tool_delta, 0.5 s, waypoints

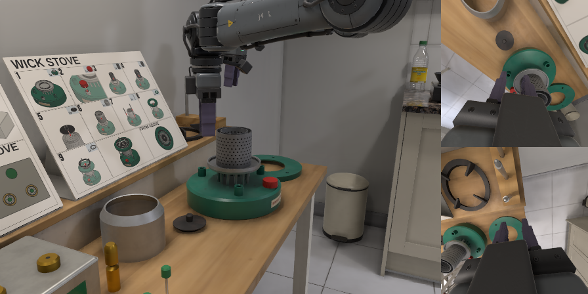R 34 141 1276, -12 99 6, 44 0 90, 32. L -29 191 818, 0 100 0, -15 0 99, 35. Base. Camera 400, 0 27 96, 100 0 0

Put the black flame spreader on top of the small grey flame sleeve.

R500500500 L548450642500500549500 B500500500
